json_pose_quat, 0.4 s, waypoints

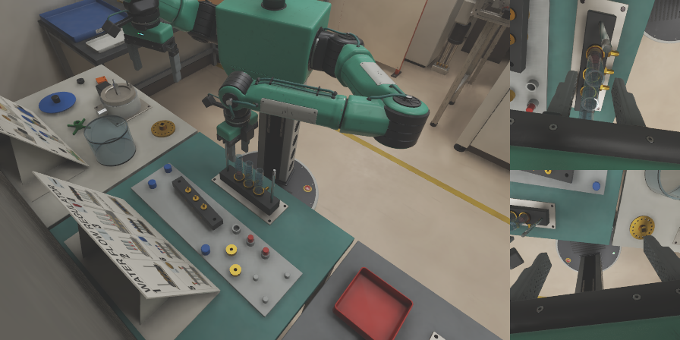R 481 -142 360, 0 0 -100, 0 -100 0, 110. L 476 84 158, 0 0 -100, -96 29 0, 42. Camera 1052 388 826, -60 -26 -75, -42 91 2
{"right": {"position": [0.481, -0.142, 0.360], "rotation": [0.000, 1.000, 0.000, -0.001], "gripper": 0.110}, "left": {"position": [0.476, 0.084, 0.158], "rotation": [0.001, -0.595, 0.804, 0.001], "gripper": 0.042}}

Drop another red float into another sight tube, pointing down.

{"right": {"position": [0.480, -0.142, 0.360], "rotation": [0.000, 1.000, 0.000, 0.000]}, "left": {"position": [0.528, 0.120, 0.173], "rotation": [-0.001, -0.595, 0.803, 0.000]}}
